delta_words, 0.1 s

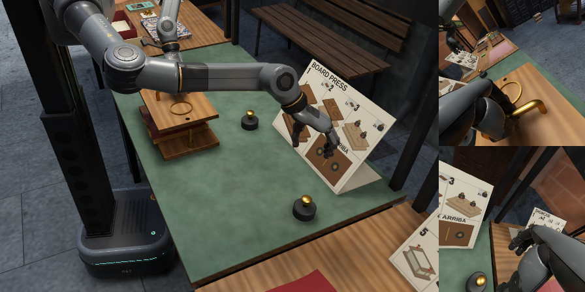R 242 627 740, 0 100 0, 97 0 -23, 64, tips 16 7 124, 27 87 125, 6 87 125, -16 87 121. L -180 719 1173, -9 99 -4, -46 -1 89, 0, tips 17 -39 122, 24 -52 125, 6 -49 123, -13 -53 120. Base. Camera 899, 0 65 76, 100 1 0

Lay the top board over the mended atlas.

R left 1 close 1t500501500i500499500m500499500r500499500 L up 1 tipaway 0t507470485i498524488m500503498r500502499 B500500500
